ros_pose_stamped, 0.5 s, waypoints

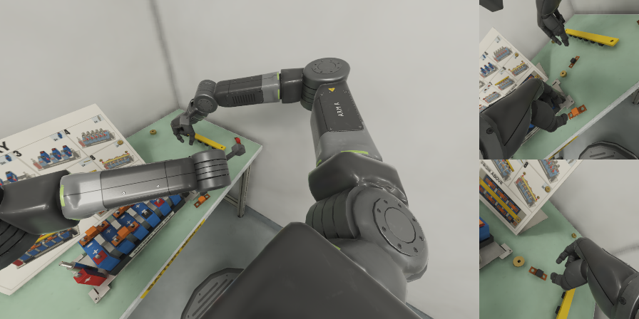R 560 -231 107, 0 0 -100, 88 48 1, 11, tips 15 28 125, 15 66 126, 6 44 74, -10 40 66, -21 39 60. L 359 -155 91, -1 0 -100, -99 -10 1, 13, tips 15 -27 124, 15 -67 125, 7 -44 74, -10 -40 66, -22 -39 59. Base. Head -42 45. Camera 86 -58 530, 48 -47 -74, -67 -74 4
right_pose: {position: {x: 0.5602, y: -0.2310, z: 0.1067}, orientation: {x: 0.511, y: 0.859, z: 0.003, w: 0.001}}
right_gripper: {position: 0.0114}
right_thumb: {thumb_x: 0.0149, thumb_y: 0.0284, thumb_z: 0.1245}
right_index: {index_x: 0.0153, index_y: 0.0660, index_z: 0.1257}
right_middle: {middle_x: 0.0061, middle_y: 0.0436, middle_z: 0.0742}
right_ring: {ring_x: -0.0099, ring_y: 0.0402, ring_z: 0.0659}
right_little: {little_x: -0.0210, little_y: 0.0395, little_z: 0.0596}
left_pose: {position: {x: 0.3594, y: -0.1549, z: 0.0906}, orientation: {x: 0.742, y: -0.671, z: -0.003, w: 0.002}}
left_gripper: {position: 0.0134}
left_thumb: {thumb_x: 0.0147, thumb_y: -0.0272, thumb_z: 0.1240}
left_index: {index_x: 0.0152, index_y: -0.0672, index_z: 0.1253}
left_middle: {middle_x: 0.0066, middle_y: -0.0438, middle_z: 0.0738}
left_ring: {ring_x: -0.0097, ring_y: -0.0401, ring_z: 0.0658}
left_little: {little_x: -0.0216, little_y: -0.0392, little_z: 0.0593}
base: {forward: 0.0000, left: 0.0000, turn_left: 0.000}
head: {pan: -0.732, tilt: 0.787}

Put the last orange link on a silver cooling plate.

right_pose: {position: {x: 0.5600, y: -0.2306, z: 0.1067}, orientation: {x: 0.511, y: 0.859, z: 0.003, w: 0.001}}
right_gripper: {position: 0.0116}
right_thumb: {thumb_x: 0.0155, thumb_y: 0.0282, thumb_z: 0.1247}
right_index: {index_x: 0.0154, index_y: 0.0660, index_z: 0.1256}
right_middle: {middle_x: 0.0060, middle_y: 0.0440, middle_z: 0.0740}
right_ring: {ring_x: -0.0099, ring_y: 0.0398, ring_z: 0.0653}
right_little: {little_x: -0.0214, little_y: 0.0394, little_z: 0.0589}
left_pose: {position: {x: 0.3601, y: -0.1583, z: 0.0180}, orientation: {x: 0.741, y: -0.671, z: 0.000, w: 0.003}}
left_thumb: {thumb_x: 0.0149, thumb_y: -0.0272, thumb_z: 0.1240}
left_index: {index_x: 0.0149, index_y: -0.0664, index_z: 0.1253}
left_middle: {middle_x: 0.0066, middle_y: -0.0439, middle_z: 0.0740}
left_ring: {ring_x: -0.0098, ring_y: -0.0402, ring_z: 0.0654}
left_little: {little_x: -0.0211, little_y: -0.0390, little_z: 0.0593}
base: {forward: 0.0002, left: 0.0000, turn_left: 0.000}
head: {pan: -0.729, tilt: 0.787}
